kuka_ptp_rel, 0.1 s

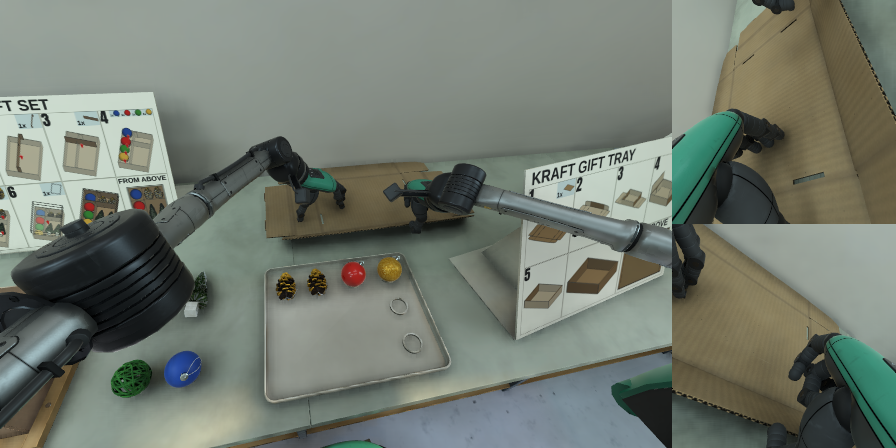R joints 56 69 -64 111 -147 59 -115, 541 -311 43, 11 -3 -99, 97 -21 11, 28, tips 16 17 106, 16 77 107, 6 43 74, -10 40 66, -22 39 60. L joints 81 -13 -75 18 95 -51 -58, 635 -120 15, 12 1 -99, -26 97 -2, 96, tips 15 10 122, 21 -104 125, 4 -104 125, -12 -104 122, -28 -101 104. Torso joints 231. Base. Head -14 38. Camera 136 -19 484, 68 -19 -71, -24 -97 3

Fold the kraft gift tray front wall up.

R: PTP_REL {A1 0.31, A2 -0.59, A3 0.18, A4 -0.41, A5 -0.14, A6 1.08, A7 0.54}
R: GRIP(24.6)
L: GRIP(83.7)
